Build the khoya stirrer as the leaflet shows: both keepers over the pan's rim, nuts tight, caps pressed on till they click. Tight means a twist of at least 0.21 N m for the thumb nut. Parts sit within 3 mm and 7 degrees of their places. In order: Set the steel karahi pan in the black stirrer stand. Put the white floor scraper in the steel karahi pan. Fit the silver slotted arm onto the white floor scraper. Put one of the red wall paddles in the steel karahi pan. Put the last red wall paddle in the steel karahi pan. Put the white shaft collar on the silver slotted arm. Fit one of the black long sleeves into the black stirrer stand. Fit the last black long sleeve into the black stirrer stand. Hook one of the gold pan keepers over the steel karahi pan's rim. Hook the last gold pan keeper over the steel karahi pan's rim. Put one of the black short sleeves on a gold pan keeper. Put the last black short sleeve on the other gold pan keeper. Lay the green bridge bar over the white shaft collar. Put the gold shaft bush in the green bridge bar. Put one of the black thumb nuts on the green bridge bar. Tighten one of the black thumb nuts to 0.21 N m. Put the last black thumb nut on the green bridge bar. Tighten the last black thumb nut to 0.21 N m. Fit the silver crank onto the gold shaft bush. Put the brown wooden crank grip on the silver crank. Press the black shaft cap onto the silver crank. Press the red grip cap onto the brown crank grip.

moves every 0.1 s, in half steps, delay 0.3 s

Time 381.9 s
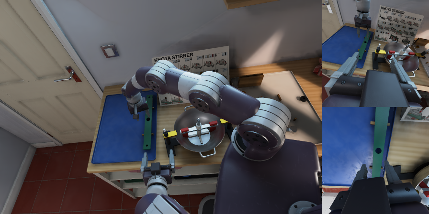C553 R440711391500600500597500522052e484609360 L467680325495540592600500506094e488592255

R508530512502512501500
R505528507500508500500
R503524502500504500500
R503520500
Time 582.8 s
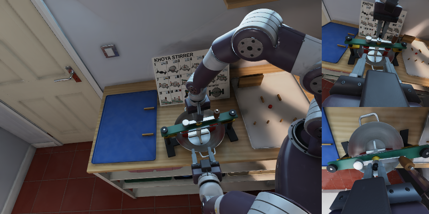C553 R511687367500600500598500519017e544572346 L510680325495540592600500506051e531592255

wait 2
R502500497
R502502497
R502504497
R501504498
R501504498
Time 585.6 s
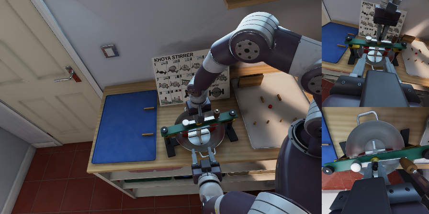C553 R512690367500600500598500519017e543574347 L510680325495540592600500506051e531592255

hold
R502508497
hold
hold
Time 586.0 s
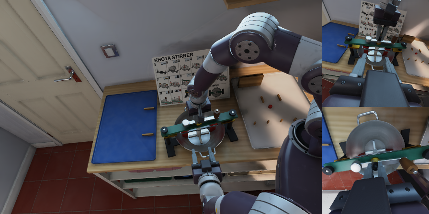C553 R512691367499600501598501519017e543574347 L510680325495540592600500506051e531592255

hold
R502508497
R501510498
R501512498
R501514498
hold
R503516500
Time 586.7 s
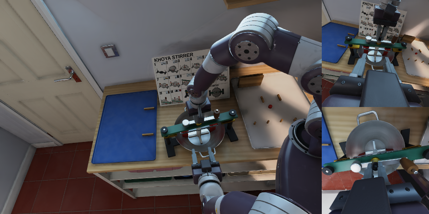C553 R512691367500600501598500519017e542574347 L510680325495540592600500506051e531592255

hold
hold
hold
R501514498
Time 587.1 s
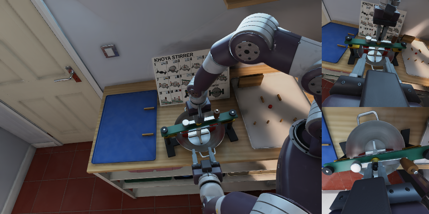C553 R512691367499600501598500519017e542574347 L510679325495540592600500506051e531592255

R502512497
R502510497
R502508497
R502506497
R502502497
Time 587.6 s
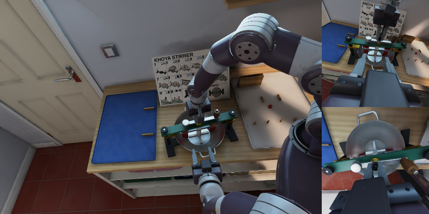C553 R512691367499600501598501519017e542574347 L510680325495540592600500506051e531592255

R502500497
R502498497
R502496497
hold
R501494498
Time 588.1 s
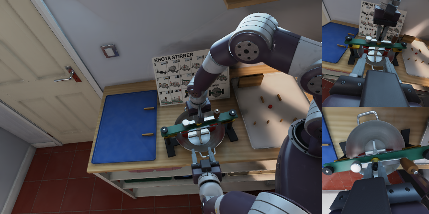C553 R512691367500600501598500519017e543574347 L510680325495540592600500506051e531592255

hold
hold
hold
hold
R502498497
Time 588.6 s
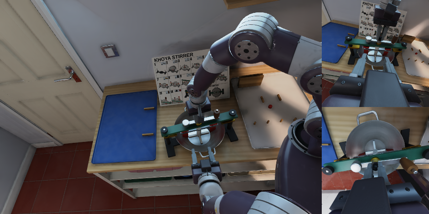C553 R512691367500600500598500519017e543574347 L510680325495540592600500506051e531592255

hold
R502500497
R501500498
hold
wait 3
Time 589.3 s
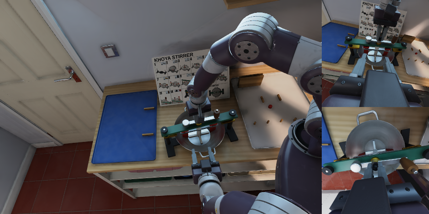C553 R512691367500600500598500519017e543574347 L510680325495540592600500506051e531592255

R501500498500500500515
hold
hold
hold
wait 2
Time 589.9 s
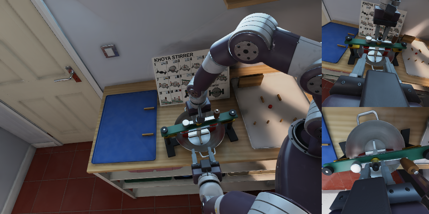C553 R512691367500600500598500519032e543574347 L510680325495540592600500506051e531592255

R501488498
R503474500
R507458501
R510448503
R519446515
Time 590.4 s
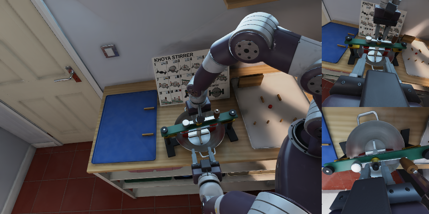C553 R512690367500600500598500519032e543574347 L510680325495540592600500506051e531592255

R530450529
R545464543
R558480552
R566492552500504497500
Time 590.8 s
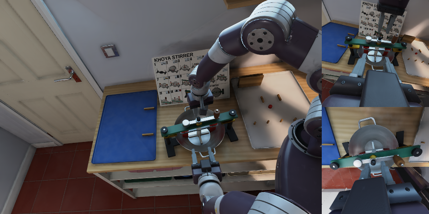C553 R515679370499600500598501519032e548567345 L510680325495540592600500506051e531592255

R569500548501508498500
R576506540501512498500
R577514531501518498500
R581522526501522498500
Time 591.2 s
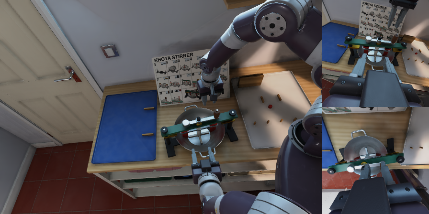C553 R527676381500600500599500517032e556563349 L510680325495540592600500506051e531592255

R584528523501526498500
R586530520501526498500
R586530520501526498503
R586530517501526498500
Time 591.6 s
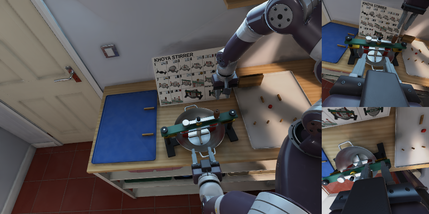C553 R543679388499600500600501504032e564564355 L510680325495540592600500506051e531592255

R586532515501528498500
R586534515501528498496
R584534516501526498500
R587534516501526498500
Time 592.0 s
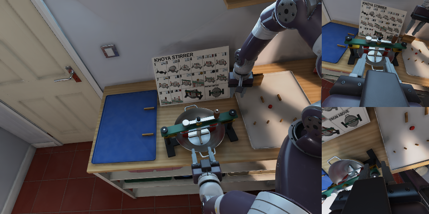C553 R561686393500600500599500484035e572567361 L510680325495540592600500506051e531592255

R587532516501528498500
R584532516501528498500
R583532518501526498500
R574536516501522498503
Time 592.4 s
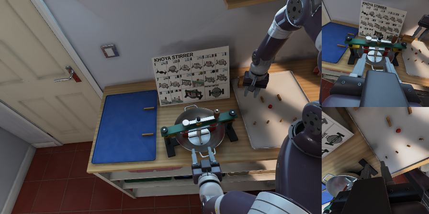C553 R579694396499600500594500465031e582572368 L510680325495540592600500506051e531592255

R567540512501520498500
R557544509501516498500
R551548507501512498496
R546552506501510498500
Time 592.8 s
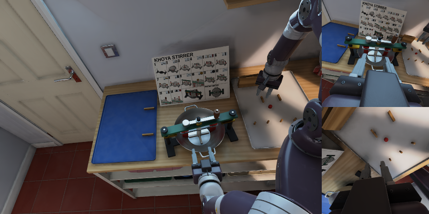C553 R595701400499600500586501449034e593578374 L510680325495540592600500506051e531592255

R543552504501510498500
R539550503501508498500
R533546501501506498500
R524540499501506498500
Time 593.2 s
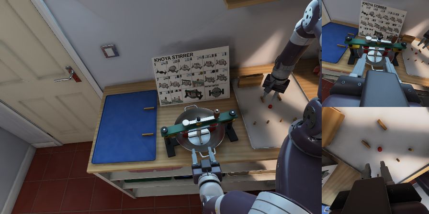C553 R606712402499600499581500441030e601588378 L510680325495540592600500506051e531592255

R516534500
R508530499
R501526498
R498522499
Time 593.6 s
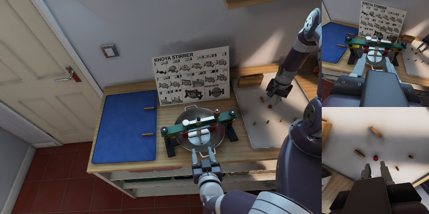C553 R612722403500600499578500437030e607597381 L510680325495540592600500506051e531592255

R498518499
R501512498
R501506498
R500502497
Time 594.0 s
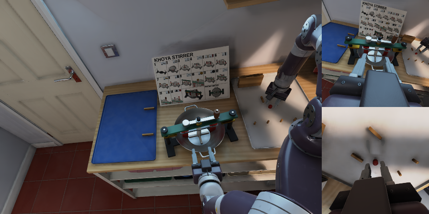C553 R612728403500600500578500437030e607603383 L510680325495540592600500506051e531592255

R500500497
hold
hold
R500500497
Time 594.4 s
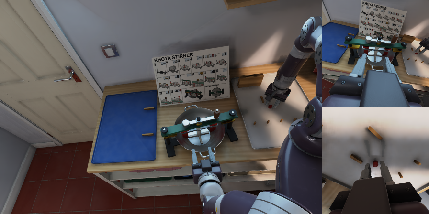C553 R612729403500600500578500437030e608605383 L510680325495540592600500506051e531592255

R500502497
R501506498
R500508500
R498510499
R500512500
R501512498
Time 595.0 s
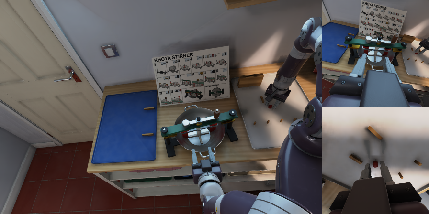C553 R612730403500600500578500437030e608606383 L510680325495540592600500506051e531592255

R502510497
R500506497
R500502497
R500500497
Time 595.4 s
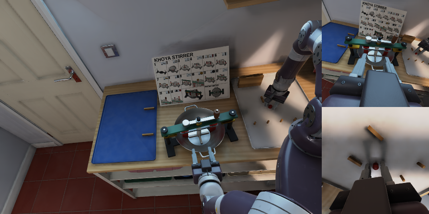C553 R612733403500600500578500437030e608609384 L510680325495540592600500506051e531592255

hold
hold
hold
R500498500500500500470
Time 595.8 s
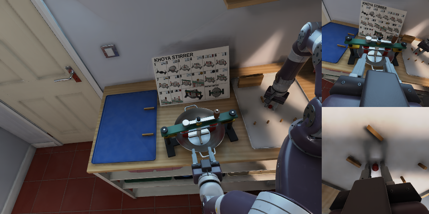C553 R612734403500600500578500437030e608610384 L510680325495540592600500506051e531592255

hold
hold
R500498497
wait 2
R501488498
R500474497
R497456498
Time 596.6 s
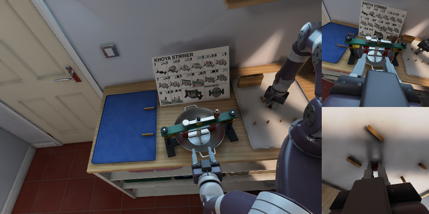C553 R612734403500600500578500437017e608610384 L510680325495540592600500506051e531592255

R494442498
R485430493500498500500
R472426488500496500500
R457426483499492502500
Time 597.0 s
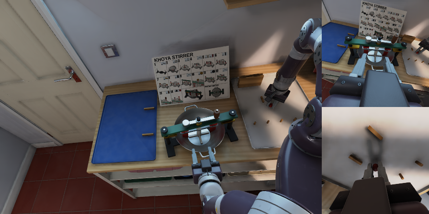C553 R612729403500600500578500437017e607605383 L510680325495540592600500506051e531592255

R447432480499490502500
R441436478499490502500
R438436476499488502500
R436438474499488502500
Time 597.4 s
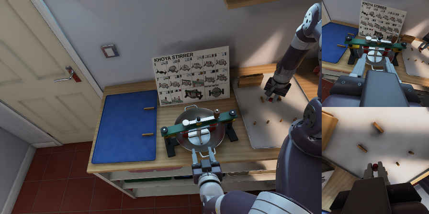C553 R606714401500600501580500440017e602590379 L510680325495540592600500506051e531592255

R435440476497488500500
R436438474497488500500
R437440473499488502500
R436446472499488502500
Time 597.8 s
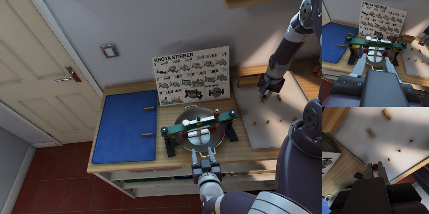C553 R593701397500600501584500446017e593578373 L510680325495540592600500506051e531592255

R433452469499486502500
R428458468499486502500
R424464467499486502500
R422466463499484502500
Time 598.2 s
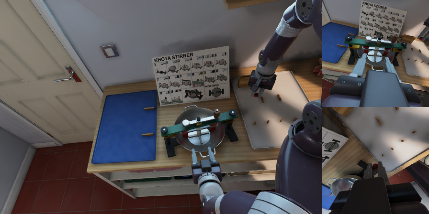C553 R580689392501600501589500454017e584567364 L510680325495540592600500506051e531592255

R422466460499484502500
R420466462499484502500
R420468462499484502500
R426472464498486503500
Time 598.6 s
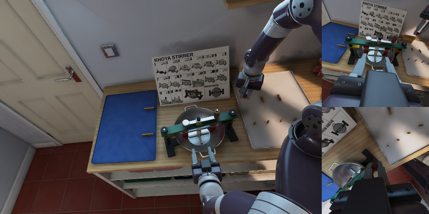C553 R564681385501600501593500464017e575561355 L510680325495540592600500506051e531592255

R432476466498486503500
R443482469499490502500
R452490474499494502500
R462500480499496502500
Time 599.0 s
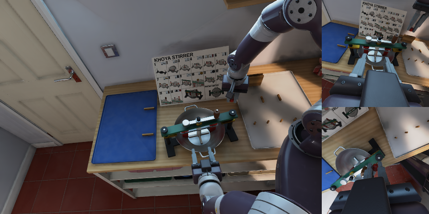C553 R547674378501600501597500475017e568557347 L510680325495540592600500506051e531592255

R471506485
R480510487
R486510489
R493512492
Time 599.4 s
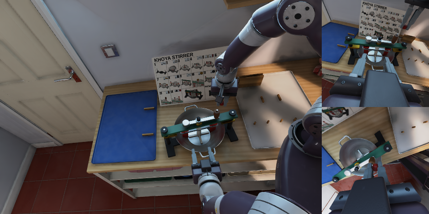C553 R536672372500600500598500481017e563557344 L510680325495540592600500506051e531592255

R498512496
R501512498
R502510497
R502506497
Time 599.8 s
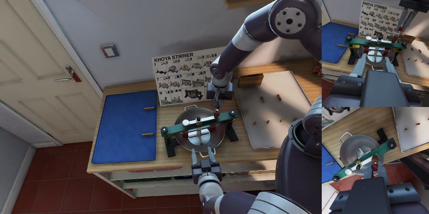C553 R533675371500600500598500481017e560559344 L510680325495540592600500506051e531592255

R502502497
hold
hold
hold
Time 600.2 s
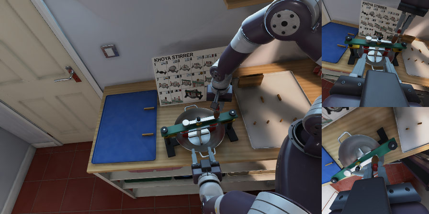C553 R533677371500600500598500481017e559561345 L510680325495540592600500506051e531592255

R501500496
R501502496
R500504497
R501504498
R502504497
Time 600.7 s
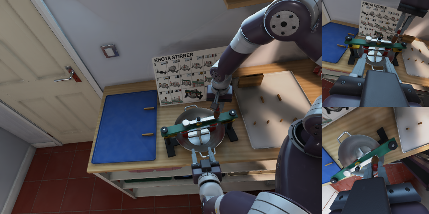C553 R533678370500600500598500481017e559561346 L510680325495540592600500506051e531592255

R502504497
R502504497
hold
R501500498
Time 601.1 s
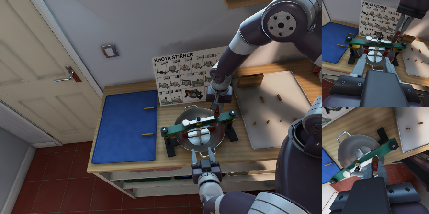C553 R533679370500600500598500481017e558562346 L510680325495540592600500506051e531592255

hold
hold
hold
R502498497
R502500497
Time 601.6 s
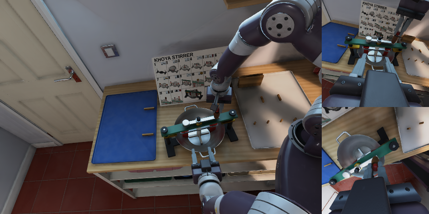C553 R533680370500600500598500481017e558562347 L510680325495540592600500506051e531592255

hold
R501502498
R501504498
R500504497
R500504497
R501504498
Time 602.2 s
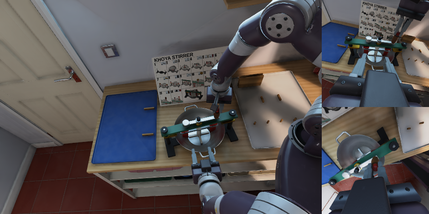C553 R533681370500600500598500481017e558562347 L510680325495540592600500506051e531592255

R501504498
R500504497
R500504497
R500504497
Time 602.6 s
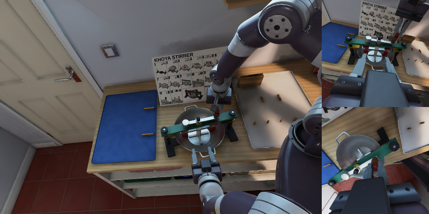C553 R533682370500600500598500481017e557563347 L510680325495540592600500506051e531592255

hold
hold
hold
R500502497500500503500
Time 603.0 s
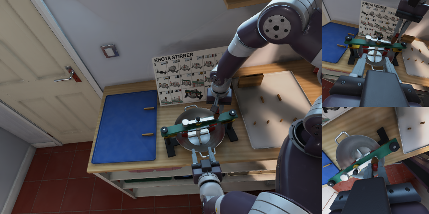C553 R533682370500600500598500481017e557564348 L510680325495540592600500506051e531592255

hold
R501504498499500504500
R501504498499500504500
R501504498499500504500
R501504498
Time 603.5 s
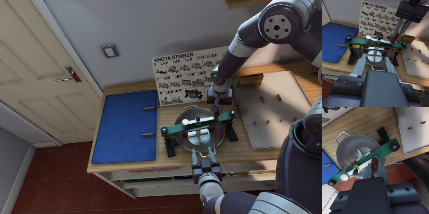C553 R533682370499600500598501481017e557564348 L510680325495540592600500506051e531592255

R503506500500500503500
R504506498499500504500
hold
hold
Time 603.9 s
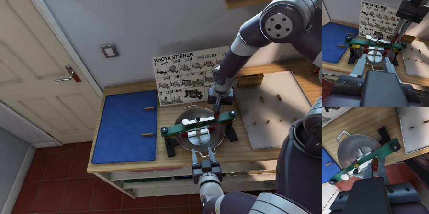C553 R533683371496600500598504481017e558564348 L510680325495540592600500506051e531592255

hold
hold
R500504497
R500506497499500502500
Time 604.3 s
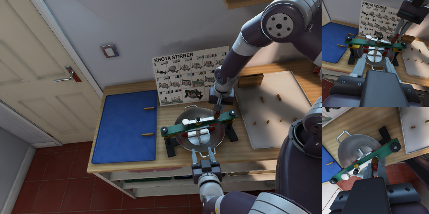C553 R533683371494600499598506481017e559564348 L510680325495540592600500506051e531592255

hold
R501508496500500503500
R502508497500500503500
hold
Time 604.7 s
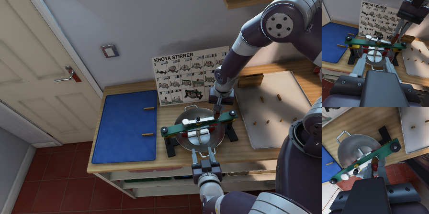C553 R534683371494600499598506481017e559564349 L510680325495540592600500506051e531592255

R500508497499500502500
hold
hold
hold
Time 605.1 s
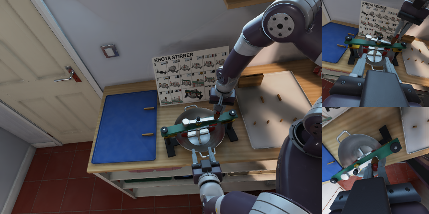C553 R534684370492600499598508481017e560564349 L510679325495540592600500506051e531592255

hold
R500508500
R500510500
R498512499
hold
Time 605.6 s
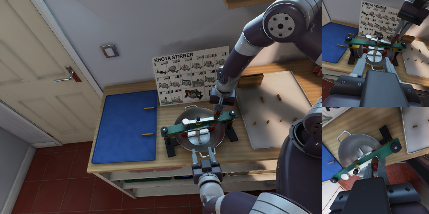C553 R534684370491600499598509481017e560564349 L510679325495540592600500506051e531592255

R500514497
hold
hold
R500512497
R500510497
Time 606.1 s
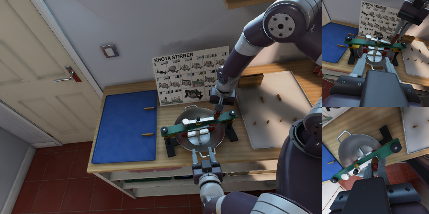C553 R534684371491600499598509481017e560564349 L510679325494540592600500506051e531592255

R500508497
R500506497
R500504497
R500502497500500497500
R500500497501500496500
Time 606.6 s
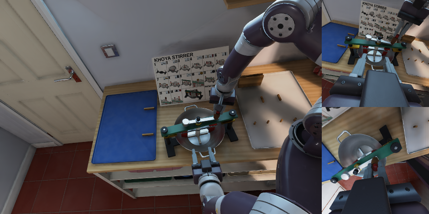C553 R534684371491600499598509481017e560564349 L510679325495540592600500506051e531592255

R500498497502500494500
R500498497502500494500
R500496497502500494500
R500496497499500494500
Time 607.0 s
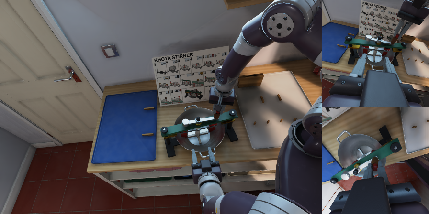C553 R533683371493600499598507481017e559564349 L510680325495540592600500506051e531592255

R500496497499500494500
R500494497501500496500
R498494496501500496500
R500494497
